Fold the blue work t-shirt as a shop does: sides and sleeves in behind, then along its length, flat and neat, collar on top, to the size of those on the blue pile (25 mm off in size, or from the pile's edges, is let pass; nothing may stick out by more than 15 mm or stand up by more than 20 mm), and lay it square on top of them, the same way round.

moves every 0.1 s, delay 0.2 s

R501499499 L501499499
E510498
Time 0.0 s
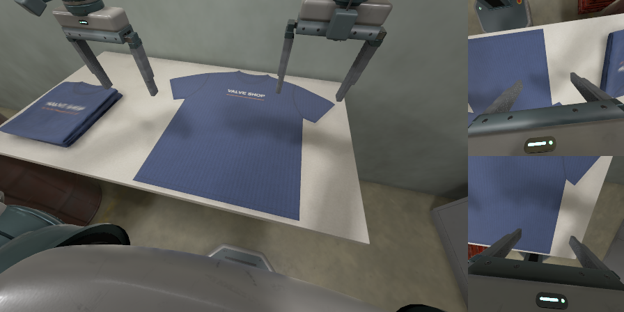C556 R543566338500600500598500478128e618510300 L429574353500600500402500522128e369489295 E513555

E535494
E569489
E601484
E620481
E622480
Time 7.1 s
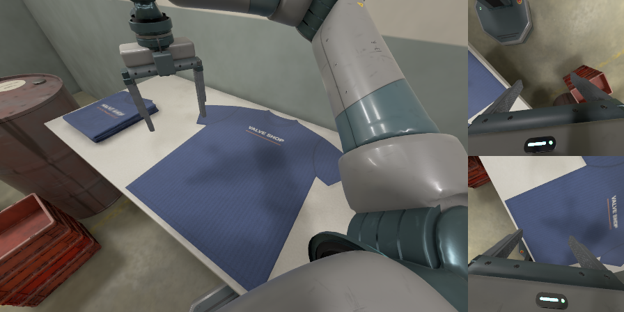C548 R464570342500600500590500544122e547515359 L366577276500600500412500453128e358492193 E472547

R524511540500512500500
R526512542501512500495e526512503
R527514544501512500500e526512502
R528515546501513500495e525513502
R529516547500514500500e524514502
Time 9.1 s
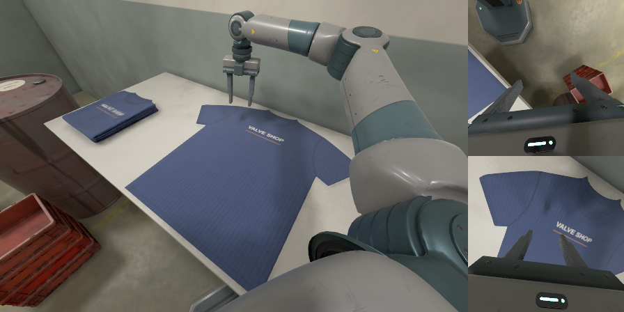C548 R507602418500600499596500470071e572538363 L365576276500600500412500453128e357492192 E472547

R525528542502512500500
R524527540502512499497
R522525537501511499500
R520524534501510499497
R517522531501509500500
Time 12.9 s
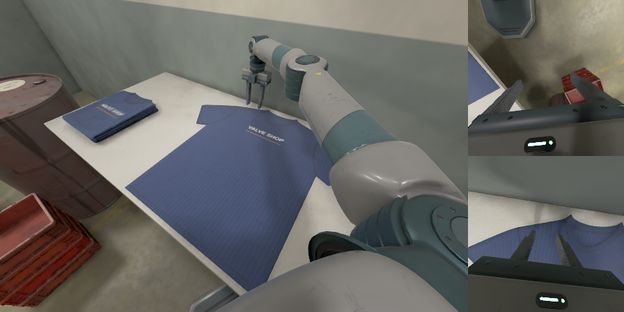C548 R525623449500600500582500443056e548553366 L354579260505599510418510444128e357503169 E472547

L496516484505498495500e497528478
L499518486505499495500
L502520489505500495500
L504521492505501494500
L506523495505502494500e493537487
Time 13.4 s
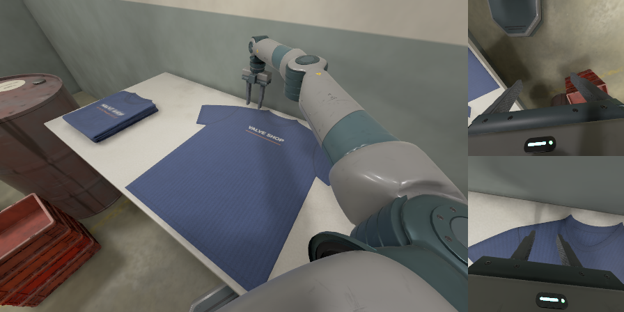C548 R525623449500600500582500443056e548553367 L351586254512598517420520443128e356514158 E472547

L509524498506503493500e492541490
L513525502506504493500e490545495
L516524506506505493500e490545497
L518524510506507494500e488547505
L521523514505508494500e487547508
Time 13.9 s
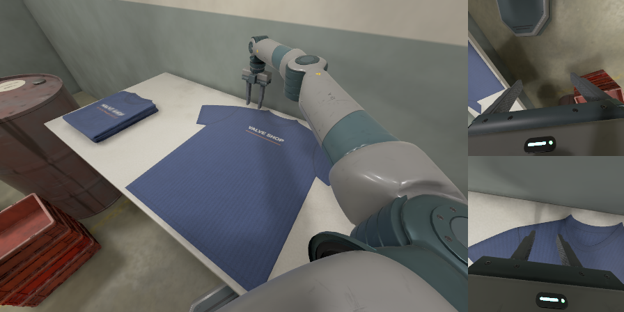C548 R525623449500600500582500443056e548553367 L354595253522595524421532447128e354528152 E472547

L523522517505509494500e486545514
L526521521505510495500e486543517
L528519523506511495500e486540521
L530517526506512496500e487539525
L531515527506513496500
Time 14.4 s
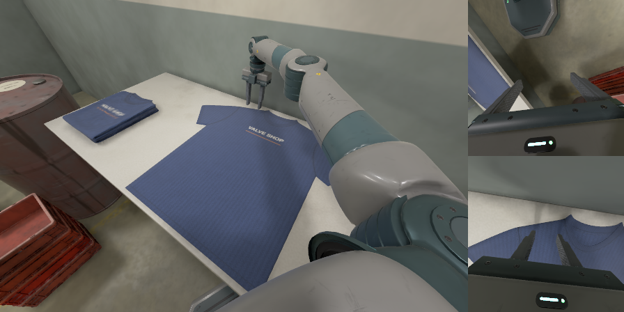C548 R525623449500600500582500443056e548553367 L362605259532590528419542459128e350544154 E472547

L533512528505514497500
L534511528505515498500e486532538
L535508529505515499500e487519540
L535506529504516500500e487510542
L538503531504518501500e486504548
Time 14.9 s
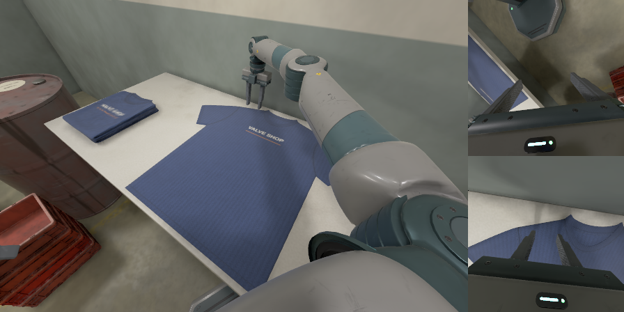C548 R525623449500600500582500443056e548553367 L374610269541587528415548477128e345559165 E472547

L538503530504518503500e487502549
L534501527503517504500e489500547
L532500523503517505500e491497545
L530499521503517505500e493493547
L528498519502516506500e494489546
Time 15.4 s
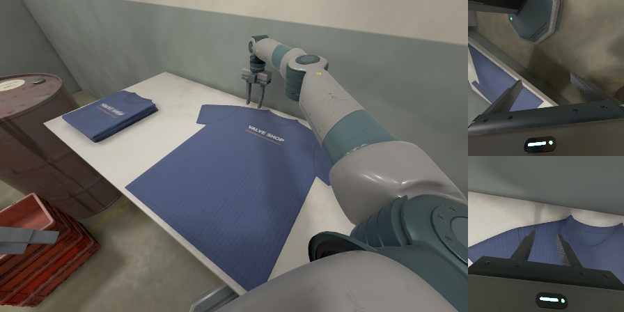C548 R525623449500600500582500443056e548553366 L387612281545587522411546499128e340561181 E472547

L525498517502516507500e496485546
L522497515501515508500e497482544
L519497513501515508500e498479542
L517496511501514509500e501476539
L514496509500514509500e501473536
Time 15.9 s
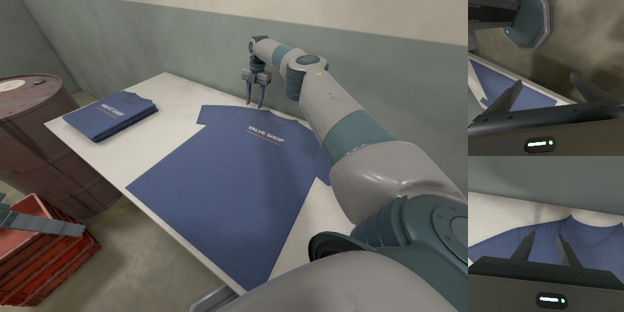C548 R525623449500600500582500443056e548553366 L397612288541590514410538520128e338557198 E472547

L511496507500513510500e503472535
L508496506500512510500e505471534
L506496505500511511500e505469529
L503495504500510511500e507468528
L501495503499510511500e506470524
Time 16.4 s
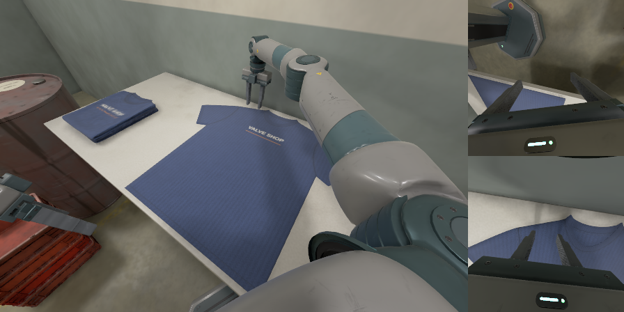C548 R525623449500600500582500443056e548553366 L402611292531595508411526537128e338547212 E472547

L499494502499509510500e508471523
L497495502499508510500e508471520
L496495501499507509500e509472518
L495494500499507509500e509473516
L495494500499506509500e509475515
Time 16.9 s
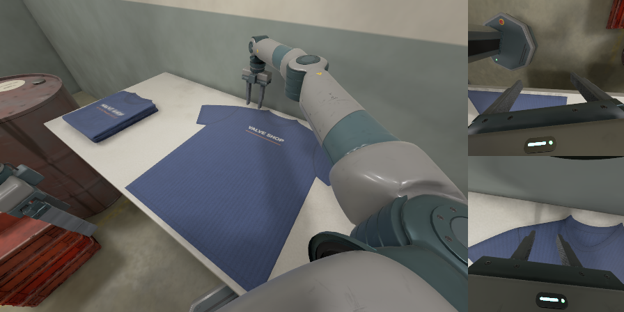C548 R525623449500600500582500443056e548553366 L402609293518598503413515548128e341535221 E472547

L494494499499505508500e509476513
L494495499499504508500e508478511
L494495499499504507500e508481510
L494495499499503506500e507484509
L495495499499503505500e506486507
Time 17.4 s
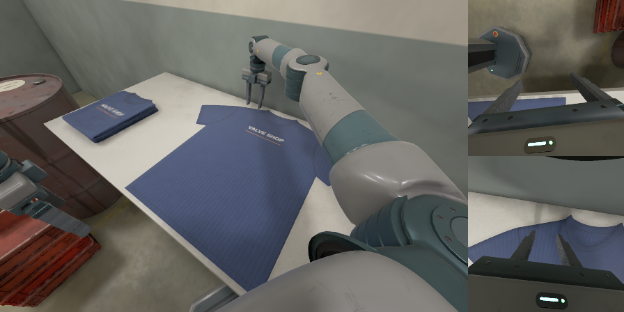C548 R525623449500600500582500443056e548553366 L400607293507600501416506554128e344525225 E472547

L495496499500502504500e506488506
L496497499500502504500
L497497499
hold
hold
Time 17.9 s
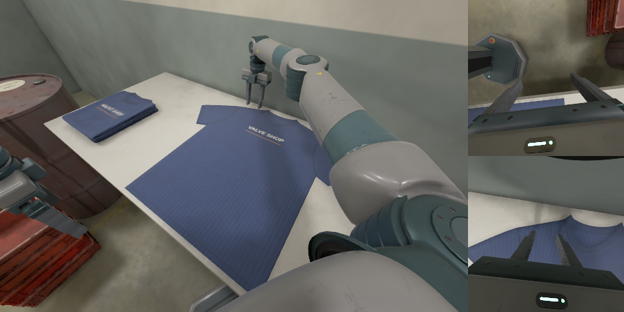C548 R525623449500600500582500443056e548553366 L398606293501600500418501557128e346519227 E472547

hold
hold
hold
L501499498
L501498498
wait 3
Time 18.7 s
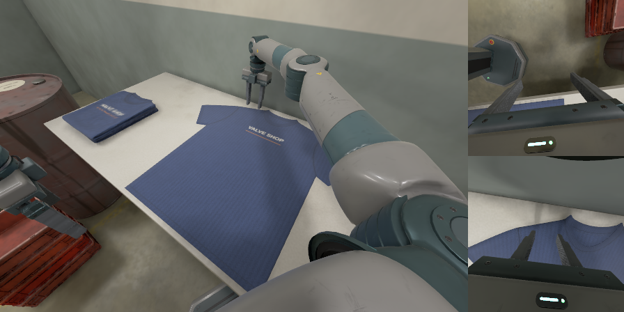C548 R525623449500600500582500443056e548553366 L397606293500600500418500557128e347518227 E472547

L502500500500500500493
L510500505
R500500497 L520501512500500500485
R500502497 L530502518e516492539
R501503497 L537504523500500500489
R501504497 L540506525
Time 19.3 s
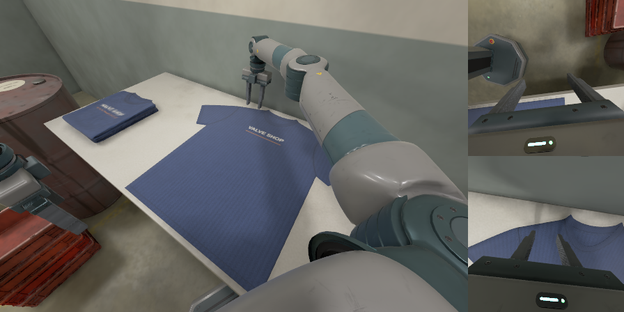C548 R525623449500600500582500443056e548553366 L400606295500600500418500557111e348518230 E472547

R501503497 L542508526500500500487
R500503497 L542510526
R500503497 L541513525500500500487e526501549
R500504496 L538516523e525504545
R500504496 L534518521501500500487e524507541
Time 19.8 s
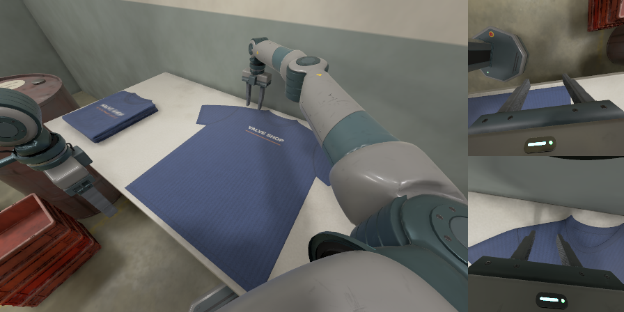C548 R525625449500600500582500443056e548554366 L415608304500600499418500557087e356515249 E472547

R500504496 L530521518e521511536
R500504496 L526523516501500499495e518514532
R500504496 L521525512
R500504496 L517526510
R500503496 L512525507
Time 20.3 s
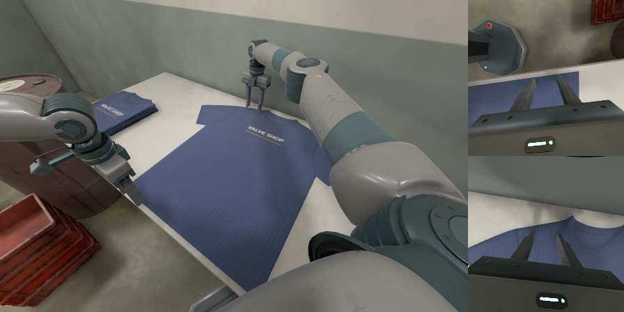C548 R525627448500600500582500443056e549555366 L428616313499600499418500557056e365517265 E472547

R500502496 L509525504
R500502496 L505523502
L503521501
R500502497 L501516500
R500503497 L500511499
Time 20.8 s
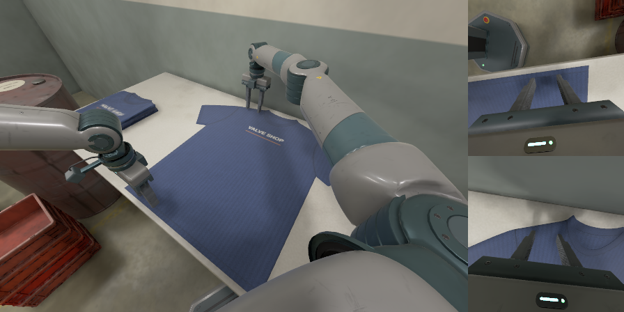C548 R525629448500600500582500443056e549556366 L433626316500600500418500557056e369524272 E472547

R499504497 L500507499
R499503497 L500504499
R500502497 L500503499
R500501497
hold
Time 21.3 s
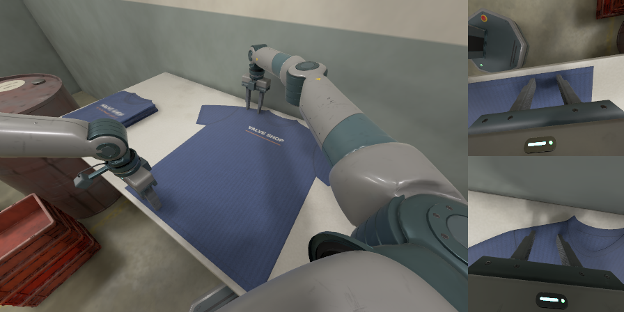C548 R525631448500600500582500443056e549557366 L433631316500600500418500557056e369527274 E472547

L500501499
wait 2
R500500497
R500500497500500500492 L500501498500500500493
R501500496
R502500495500500500490 L501502497500500500495
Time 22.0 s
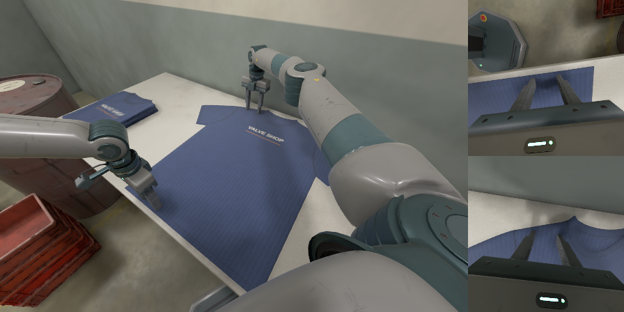C548 R524632448500600500582500443056e548557366 L433632317500600500418500557056e369528274 E472547

R503500495 L502502497
R504500495500500500492 L503501496500500500495
R504500495 L504501496
R503500495500500500497 L504501496500500500495
R504500495 L504501496
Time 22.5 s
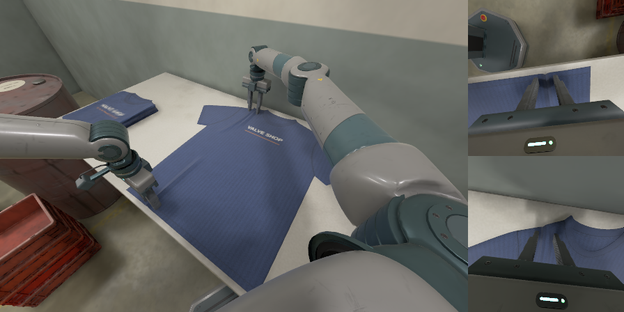C548 R525632448500600500582500443038e550557366 L434632316500600500418500557039e369528275 E472547

R504500495500500500494 L503501496500500500495
R504500495 L503501496
R504500495500500500495 L503501496500500500495
R504500495 L504501495e504498503
R504500495500500499495 L504502495500500500495e503499503
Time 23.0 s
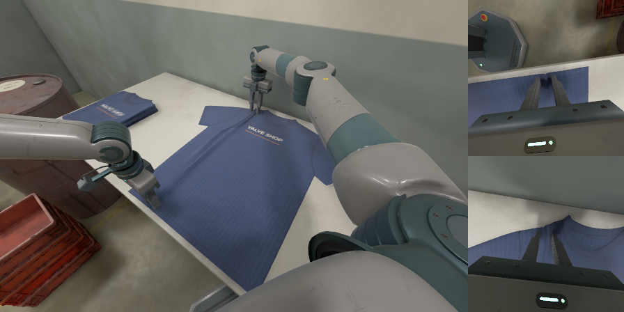C548 R527632447500600500582500443024e554556366 L435632315500600500418500557025e370527275 E472547

R504500495 L504501495
R504500495500500500495 L503502496499500500495
R504500495 L503502496
R504500495500500500494 L503502496499500500493
R504500495 L504502496500500499493
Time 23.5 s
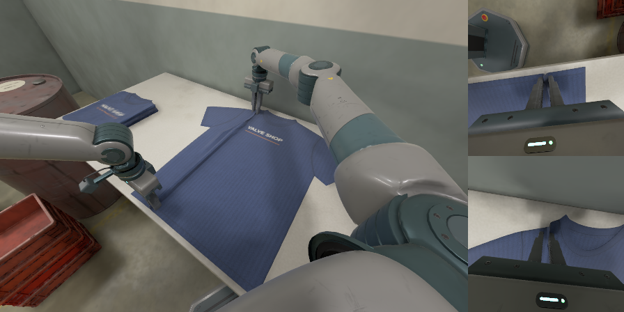C548 R528632446500600500582500443014e557556366 L436632314499600500418499557015e371526276 E472547

R504500495500500500495 L504502495500500499495
R504500495 L504502495
R504500496 L504502496
hold
L502502497
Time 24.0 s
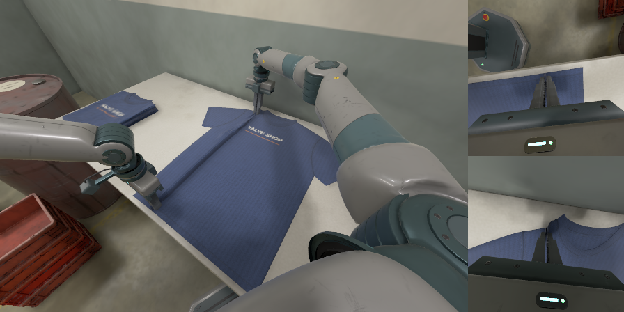C548 R529632445500600500582500443005e561556366 L438632314500600500418500557004e371526276 E472547

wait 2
R501497497 L501498497
R503493496 L502495497
R506489494 L505490495
R509484492501501499500 L508485492499500499500
R512480489 L512481489499500498500
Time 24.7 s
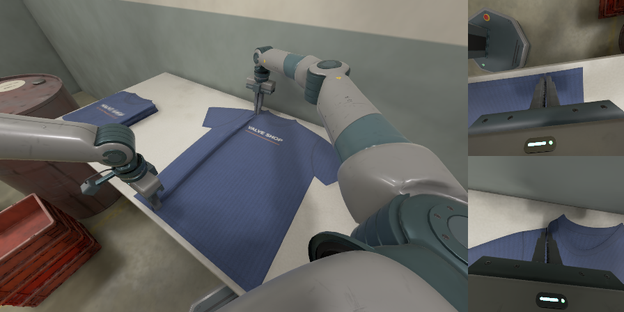C548 R530631444500600500582500443005e563555365 L439631313500600500418500557004e372526276 E472547

R515477487 L515479487498500497500
R517474486501500499500 L517476486497500497500
R519473486 L518474485497500496500
R520472485 L519473484497500496500
R521472485 L520473484497500496500e504486497
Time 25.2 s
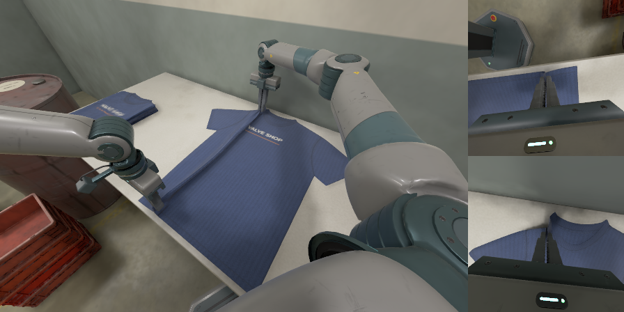C548 R534624441501600501582500443005e573551364 L443625309503600498418503557004e372523275 E472547

R520473485501500499500 L519474484497500496500
R519474486 L518475485
R517477487 L516478487498500497500
R513480489e513490494 L513481489498501497500
R509486492e507491496 L509487492
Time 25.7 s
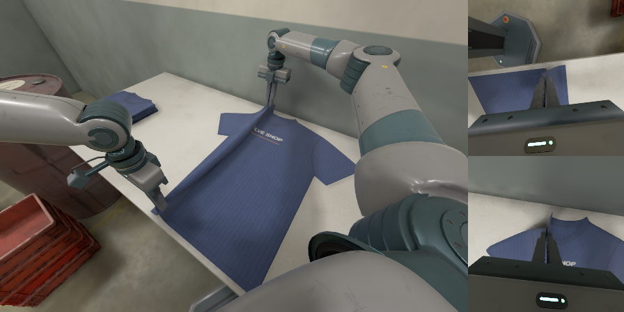C548 R542614436502600503582500443005e585545360 L450614304507600495418509556004e374516274 E472547

Re501495499
hold
hold
hold
hold
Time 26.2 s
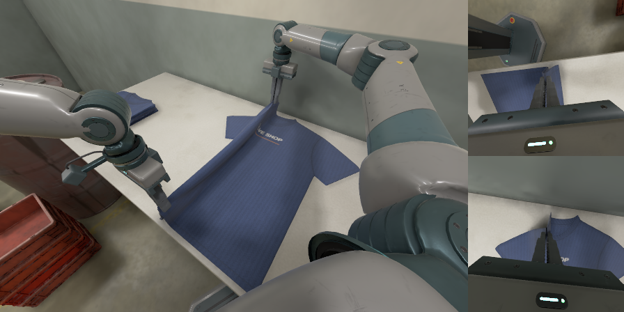C548 R546609433502600502582500443005e589542358 L454609301510599493419512557004e374514274 E472547

hold
R499497497 L499500498
hold
hold
L499499498
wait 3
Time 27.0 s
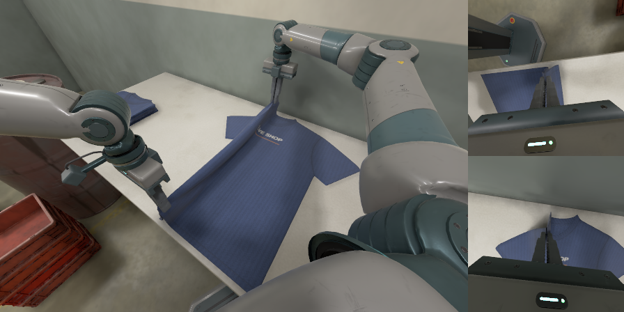C548 R546609433502600502582500443005e589542358 L454609301510599493419512557004e374514273 E472547

hold
R504493496501500500500 L504495496500500499500
R509488493 L508490493499500499500
R514483489501500499500 L513484489499500498500
R517479487 L516480486498500497500
R519477485 L518477485498500497500
R521474484501500499500 L520475484497500496500
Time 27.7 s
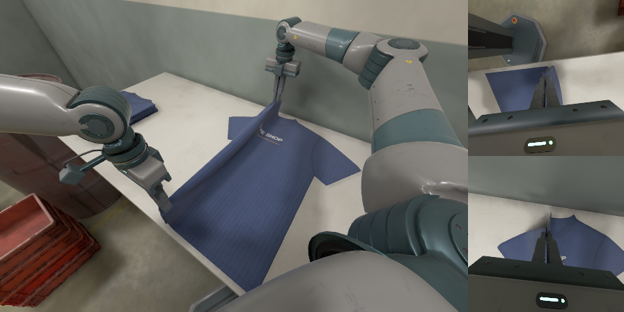C548 R549606431502600503582500443005e592541357 L457606299511599492419514557004e375513273 E472547

R523473483 L522473483497500496500e507487499
R524471482 L523472482497500496500
R525470481 L524470481497500496500
R526468481501500499500 L525470481497500495500
R526468481 L525469480496500495500
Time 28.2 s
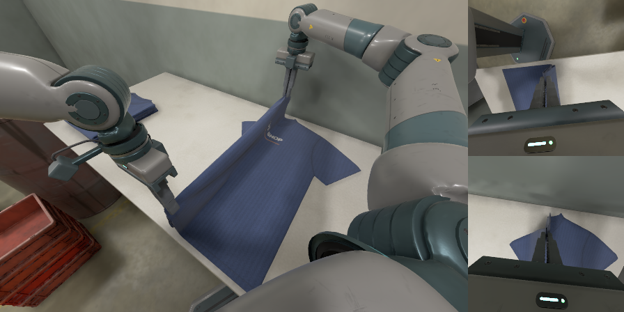C548 R557596425503600505582500443005e601538352 L465597294516598489419519556004e377508273 E472547

R527468480 L525469480496500495500
R526469480 L525469480496500495500
R526470481501500499500 L525470481497500495500
R525470482 L524471481497500496500e510488500
R523471483 L523473482497500496500e510487499
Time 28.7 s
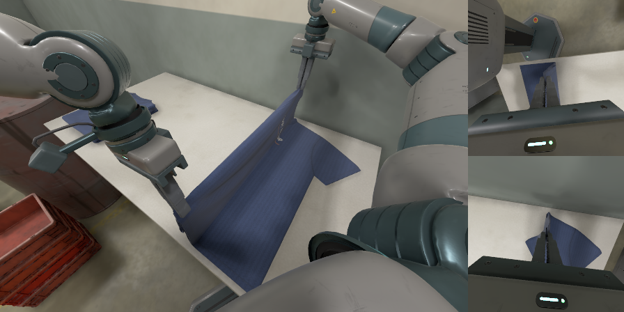C548 R568584418504600506582500443005e611536346 L475585287521597485421526555004e380503272 E472547

R522473483 L521475483497500496500
R520476484500500499500 L519477485497500496500
R518479486 L517479487
R515481489501500499500 L514481488498500497500
R510486492 L510487491
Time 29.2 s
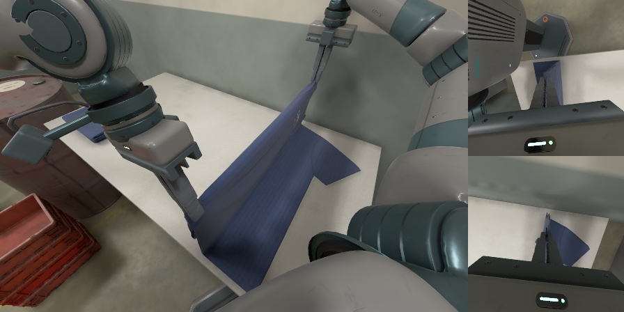C548 R576574412504600507582500443005e617535341 L483575281526595482422532554004e384497272 E472547

hold
hold
hold
hold
hold
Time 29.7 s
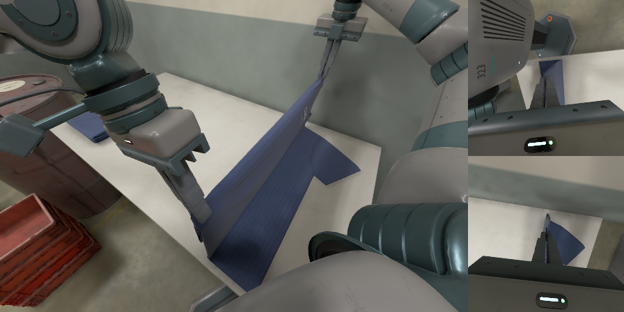C548 R580570410505600507582500443005e619534339 L486571279528594481423534553004e386495272 E472547

hold
hold
hold
hold
hold
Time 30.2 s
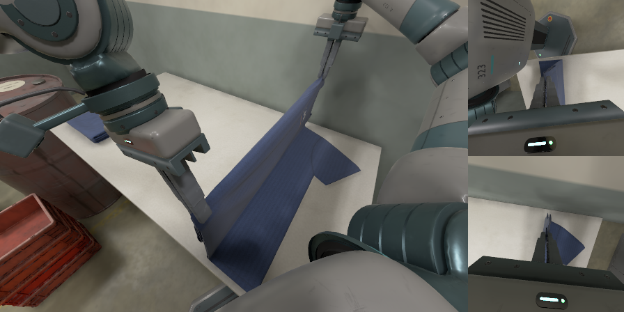C548 R580570410505600507582500443005e619534338 L486571278528594480423534553004e386496272 E472547

hold
hold
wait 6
R496502501500500499500 L496503501
R493506503e493496506 L492507503
R489511506500500498500 L488512506
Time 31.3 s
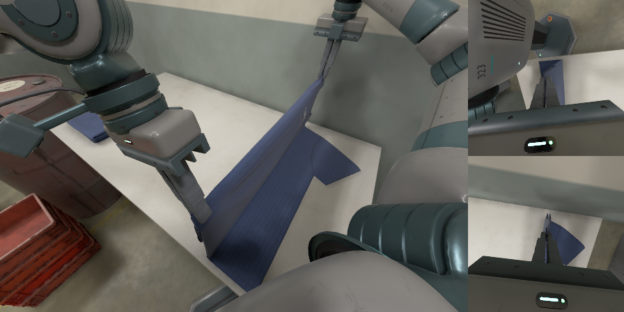C548 R580570410505600507582500443005e619534338 L486571278528594480423534553004e386496272 E472547

R486513508500500498500 L486514508
R484516509500500498500 L484517509
R482517510500500498500 L483518510500500499500
R482519511500501498500 L481520510
R480520512500500497500 L481520511
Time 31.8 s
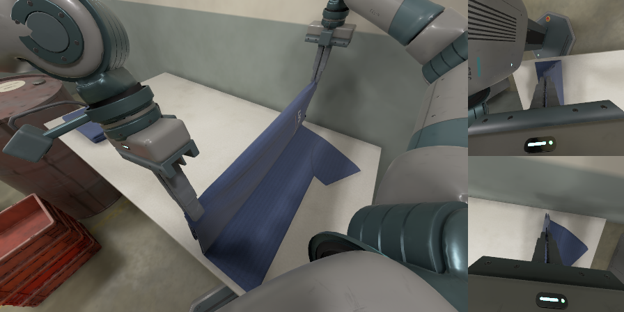C548 R575576413507600507582498443005e616534341 L482576282528594480423534553004e383500272 E472547

R480520512500500497500 L480521512
R480521512500500497500 L480521512e487518499
R480520512500500497500 L480521511e488518499
R481519512 L481520511499500500500e488518499
R482518511500500498500 L482519510
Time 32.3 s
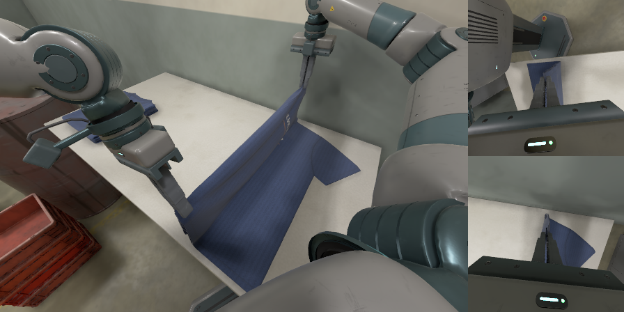C548 R568584418511599506582494443005e610535346 L475585287529594480423535553004e377508272 E472547

R484517510500500498500 L483518509
R485515509500500498500 L486515508
R488512507 L488513507
R491507504 L492509504
hold
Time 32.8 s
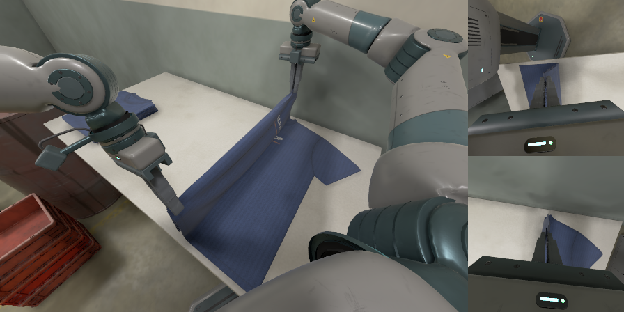C548 R561591423513599505582492443005e603536351 L468592291529593479423536553004e372514271 E472547

L498501499
R500499499
hold
hold
hold
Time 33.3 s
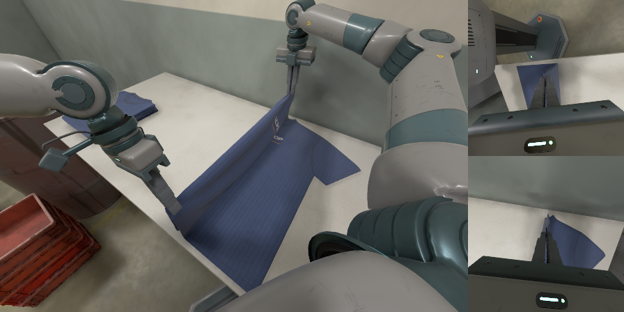C548 R560593424514599505582492443005e601536352 L467594292529593479423536553004e371516271 E472547

hold
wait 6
R494504502500500498500 L494505502500500499500
R489510506500500497500 L489511506499500498500
R484515510500500496500 L484516509
R482517512501500496500 L482518511499500498500
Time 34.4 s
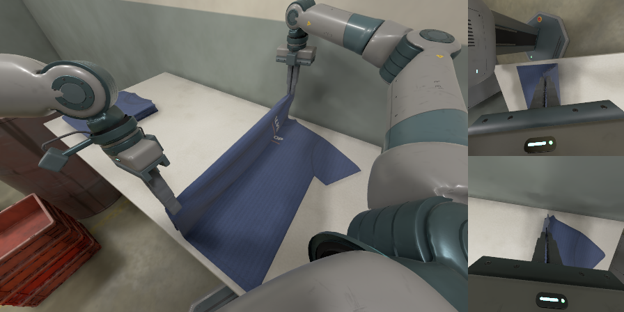C548 R560593424514599505582492443005e600536352 L466594292529593479423536553004e371516271 E472547

R482518511501500496500 L482519511499500498500
R483518511501499496500 L483519510
R482517511501499497500 L483518510499500499500e490518497
R482517511501499497500 L482518510499500499500e492515497
R482517511501500497500 L482519510499500498500
